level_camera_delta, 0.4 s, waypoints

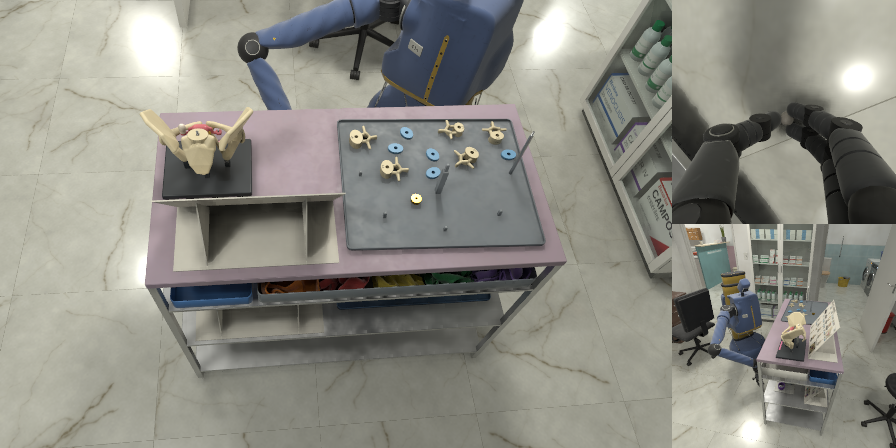R -48 2120 1310, -15 96 -25, 50 29 81, 6, tips 0 -15 177, 15 13 178, -15 13 178. Base. Camera 2159, 5 86 51, 100 -6 0

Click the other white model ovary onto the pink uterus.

R498379500500500500494t500504498i500496499m500497499 B500500500
